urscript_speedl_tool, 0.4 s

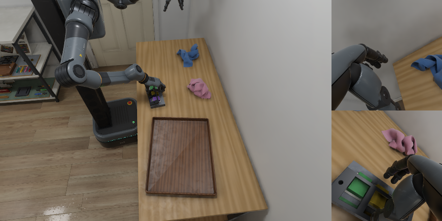R -77 896 801, 0 100 -1, 97 0 23, 72, tips 17 3 124, 28 91 125, 6 91 125, -13 40 66. L 46 642 1319, 0 100 0, -97 0 -25, 96, tips 17 13 122, 29 -106 123, 6 -107 125, -18 -107 121. Base. Camera 953, -1 81 59, 100 1 0

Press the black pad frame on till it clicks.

speedl(in_tool([0.000, 0.000, 0.000, 0.00, 0.00, 0.00]), a=5) # right
rq_move(0) # right
set_thumb([-0.002, -0.026, -0.005]) # right
set_index([0.000, 0.023, -0.003]) # right
set_middle([0.000, 0.024, -0.001]) # right
set_ring([0.000, 0.000, 0.003]) # right
speedl(in_tool([0.000, 0.000, 0.000, 0.00, 0.00, 0.00]), a=5) # left
rq_move(0) # left
set_thumb([0.000, 0.000, 0.000]) # left
set_index([0.000, 0.000, 0.000]) # left
set_middle([0.000, 0.000, 0.000]) # left
set_ring([0.000, 0.000, 0.000]) # left
set_base([0.000, 0.000, 0.000])
